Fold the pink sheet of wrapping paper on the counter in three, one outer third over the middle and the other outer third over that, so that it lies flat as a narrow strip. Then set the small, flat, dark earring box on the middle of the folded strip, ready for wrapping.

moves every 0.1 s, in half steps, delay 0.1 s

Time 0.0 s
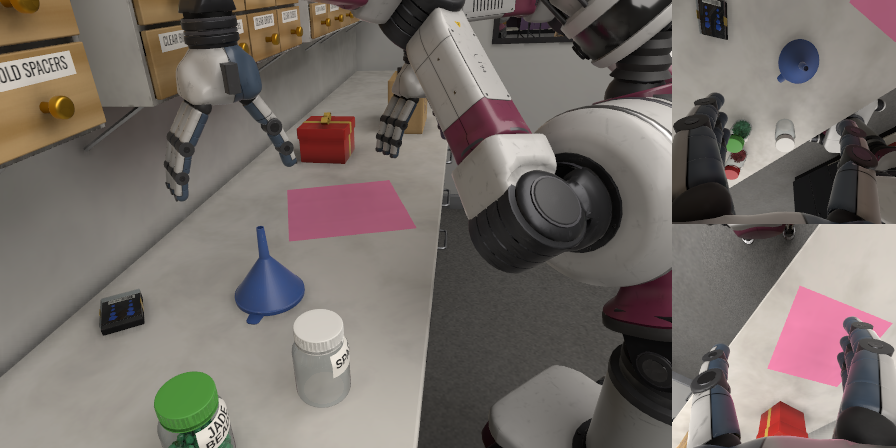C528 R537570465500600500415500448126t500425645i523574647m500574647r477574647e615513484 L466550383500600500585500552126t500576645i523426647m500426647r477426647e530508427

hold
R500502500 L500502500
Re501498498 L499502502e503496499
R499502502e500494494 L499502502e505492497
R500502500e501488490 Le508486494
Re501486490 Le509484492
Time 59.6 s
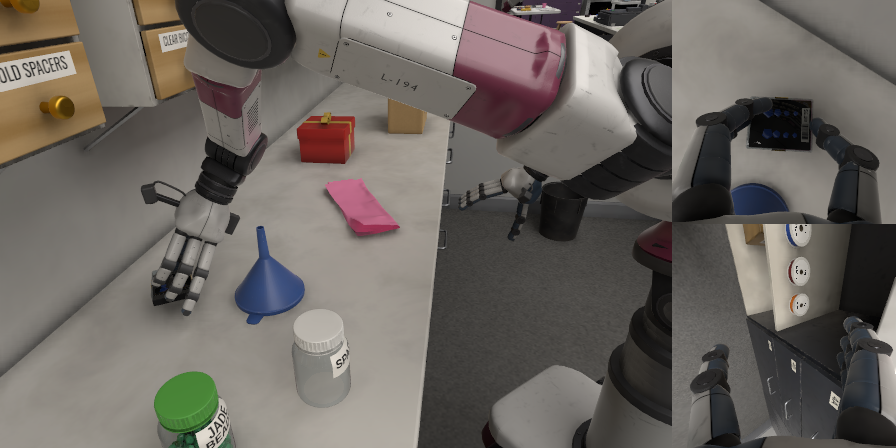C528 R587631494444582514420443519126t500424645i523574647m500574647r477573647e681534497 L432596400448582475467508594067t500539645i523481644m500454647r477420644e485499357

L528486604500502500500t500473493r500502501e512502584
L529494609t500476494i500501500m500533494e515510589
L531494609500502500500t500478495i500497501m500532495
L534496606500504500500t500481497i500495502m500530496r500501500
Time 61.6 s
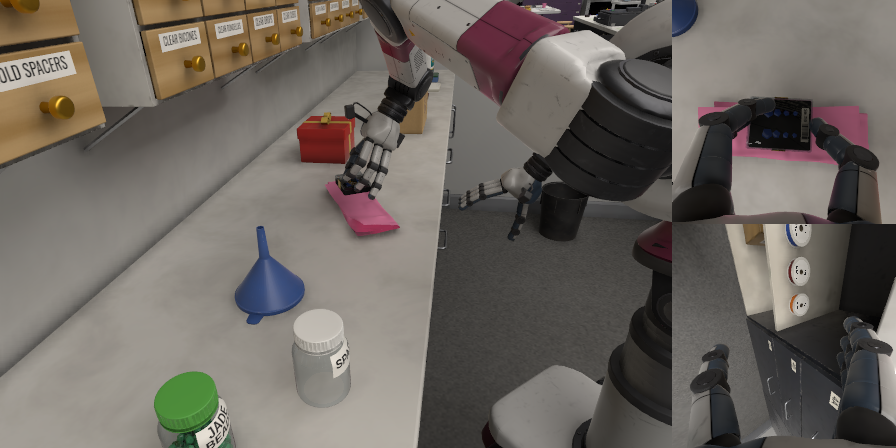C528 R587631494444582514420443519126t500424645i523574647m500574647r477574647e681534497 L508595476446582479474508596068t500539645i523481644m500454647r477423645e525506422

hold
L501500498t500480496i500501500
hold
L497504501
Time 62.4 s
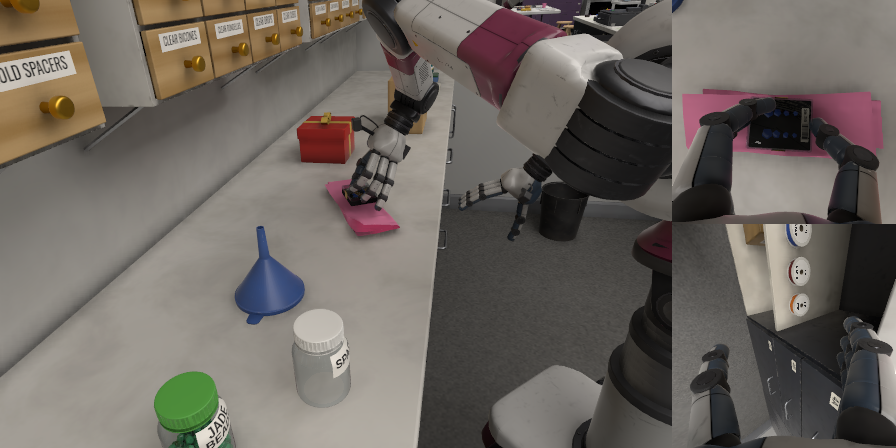C528 R587631494444582514420443519126t500424645i523574647m500574647r477574647e681534497 L508601476446582479475508596067t500539645i523482644m500454647r477423645e525510423

L500522500
L500516500t500478495i500499500m500529496
L500510500
hold
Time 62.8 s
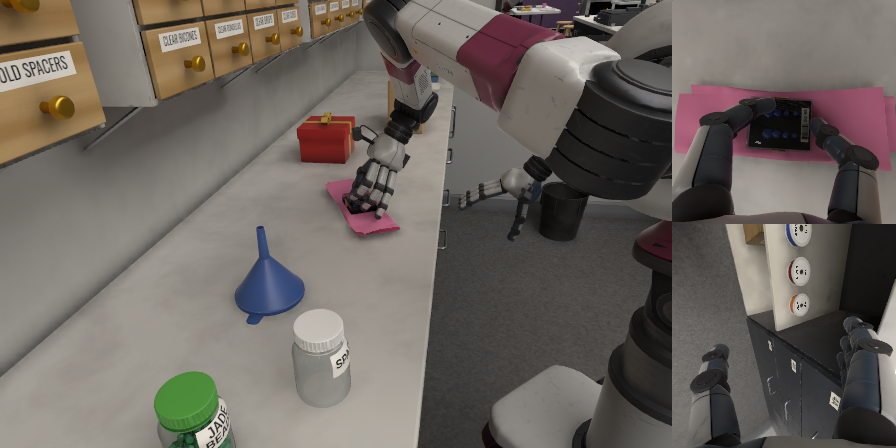C528 R587631494444582514420443519126t500424645i523574647m500574647r477574647e681534497 L508605476446582479475508596067t500539645i523482644m500453647r477423645e526512424

hold
hold
Lt500483497i500497501m500526497r500497499
Lt500497500i500484503m500513500r500488494
Lt500513501i500469503m500497500r500484491
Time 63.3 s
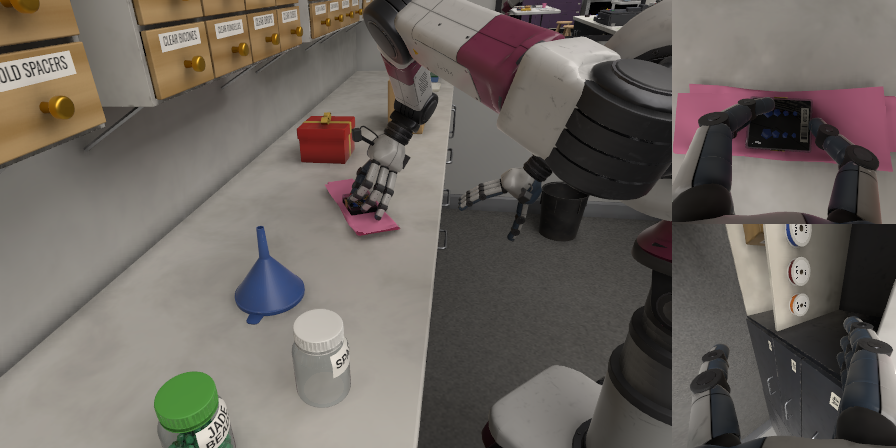C528 R587631494444582514420443519126t500424645i523574647m500574647r477574647e681534497 L508605476446582479475508596068t500539645i523478645m500453647r477420644e526512424

Lt500519501i500466502m500491500r500482489
Lt500519499i500470499m500490499r500485490
Lt500513499i500485499r500489491
Lt500505499i500496499m500497499
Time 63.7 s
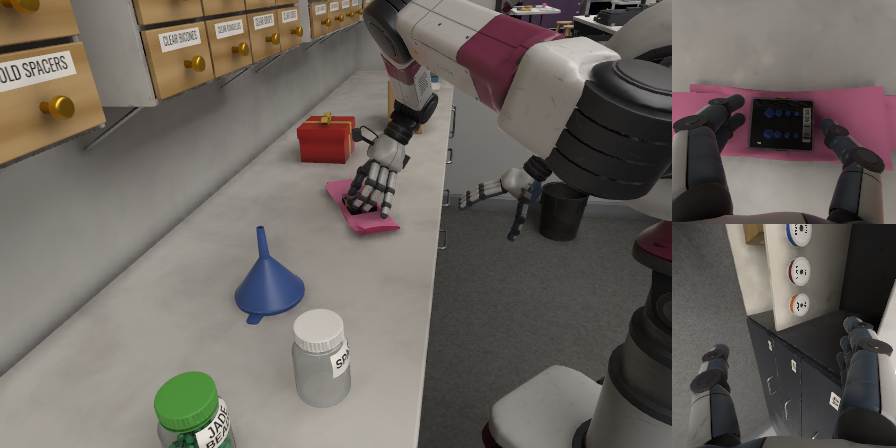C528 R587631494444582514420443519126t500424645i523574647m500574647r477574647e681534497 L508605476446582479475508596094t500557645i523443647m500444647r477400632e526512424

Lr500496497
Lr500498498
Lr500496496
Lr500498498
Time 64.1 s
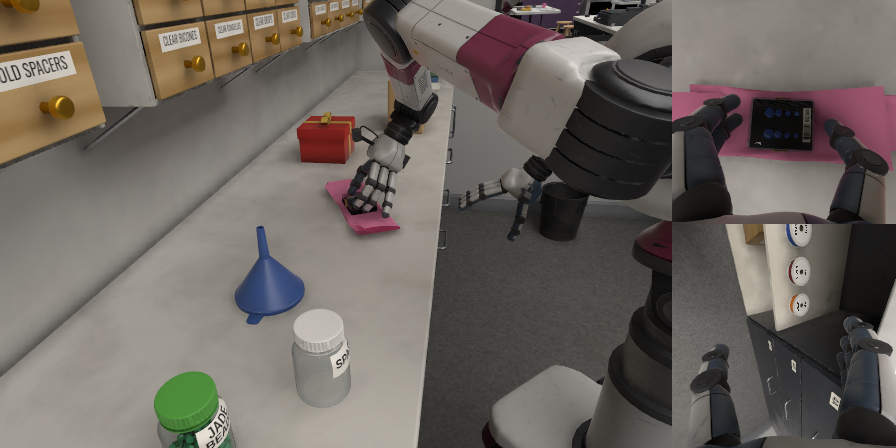C528 R587631494444582514420443519126t500424645i523574647m500574647r477574647e681534497 L508605476446582479475508596095t500557645i523444646m500444646r477399630e526512424

hold
hold
L500486500
L500470500
L500448500e494470487
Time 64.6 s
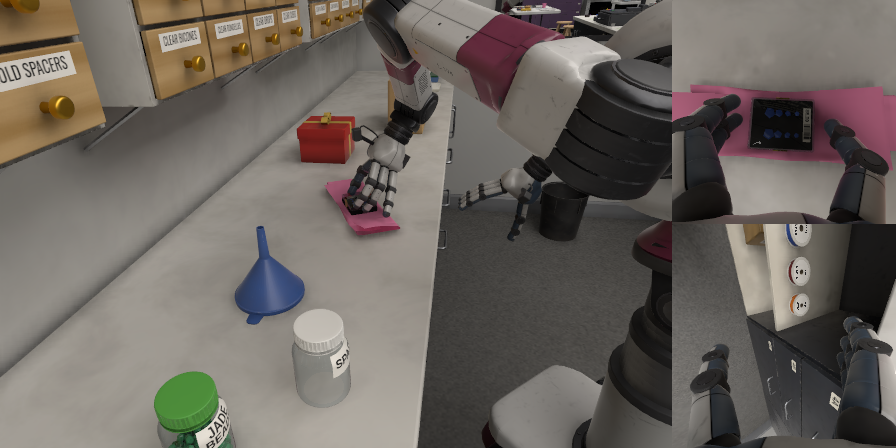C528 R587631494444582514420443519126t500424645i523574647m500574647r477574647e681534497 L508603476446582479475508596096t500557645i523444646m500444646r477397629e526510423

L501428498e492458480
Re500500500 L504410487e494440473
L510398476e494428462
L511398472
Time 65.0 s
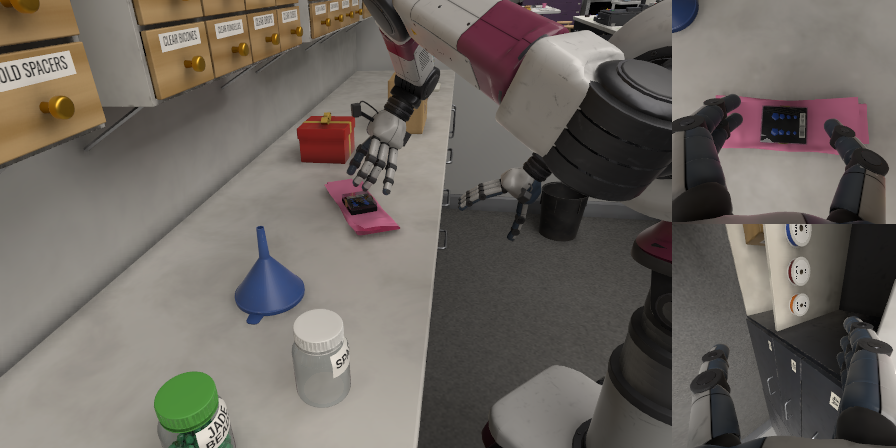C528 R587631494444582514420443519126t500424645i523574647m500574647r477574647e681534497 L509586474446582480475507596096t500558645i523444646m500444646r477397629e524497417

L509412478
L506448487
hold
hold
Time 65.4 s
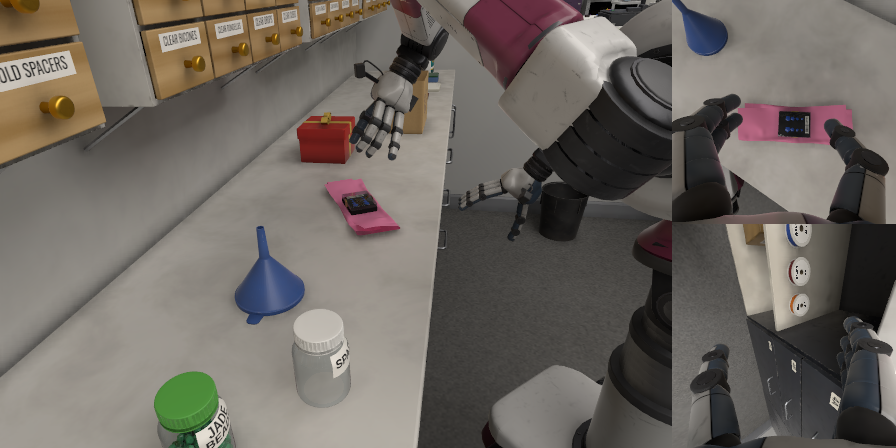C528 R587631494444582514420443519126t500424645i523574647m500574647r477574647e681534497 L511571470446582480475507597096t500558645i523444646m500444646r477397629e524489412

hold
hold
hold
L500500500
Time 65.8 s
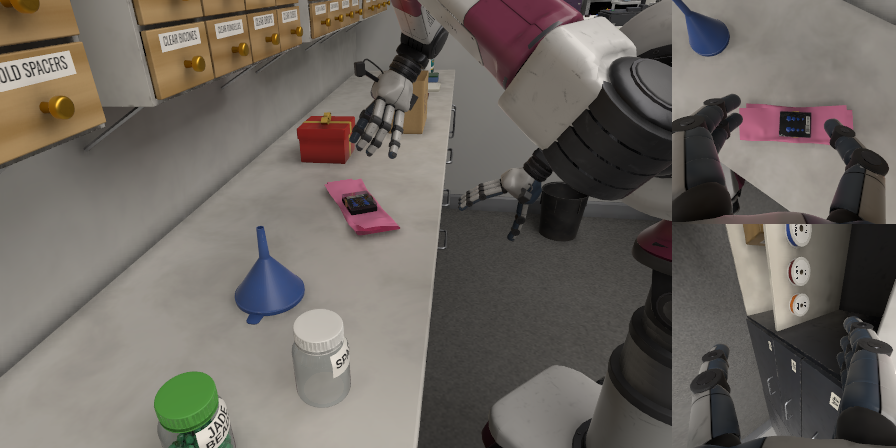C528 R587631494444582514420443519126t500424645i523574647m500574647r477574647e681534497 L511571470446582479475508596096t500558645i523444646m500444646r477397629e524489413

hold
hold
hold
hold
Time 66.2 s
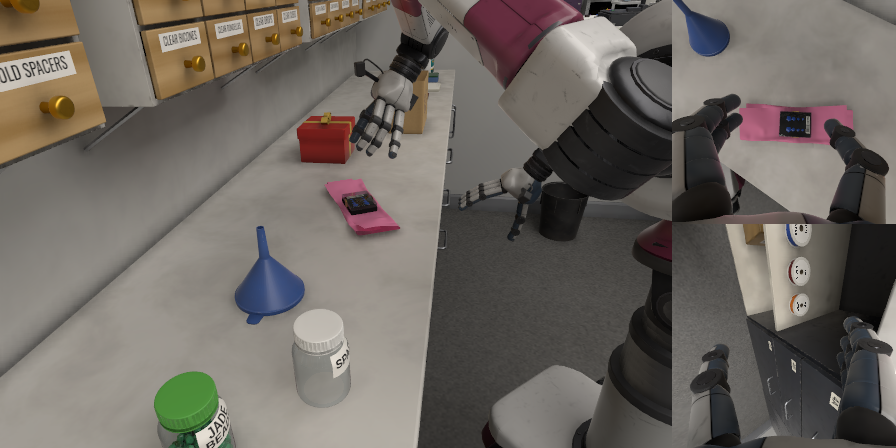C528 R587631494444582514420443519126t500424645i523574647m500574647r477574647e681534497 L511571470446582479475508596096t500558645i523444646m500444646r477397629e524489413

hold
hold
hold
hold
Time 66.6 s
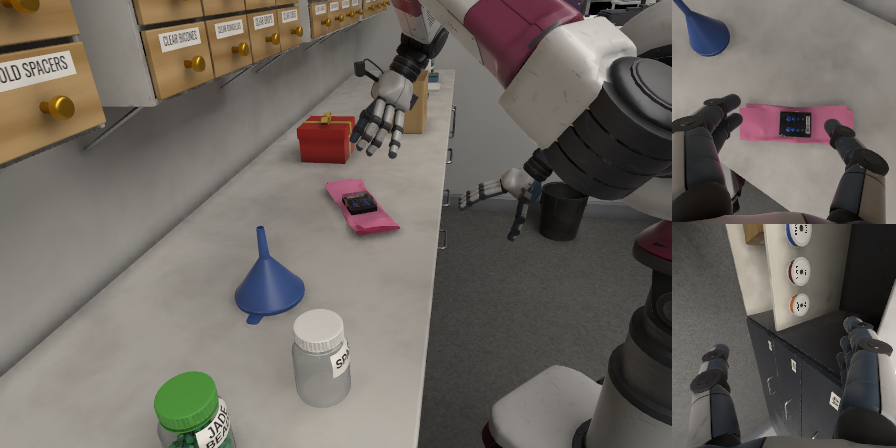C528 R587631494444582514420443519126t500424645i523574647m500574647r477574647e681534497 L511571470446582479475508596096t500558645i523444646m500444646r477397629e524489413

done
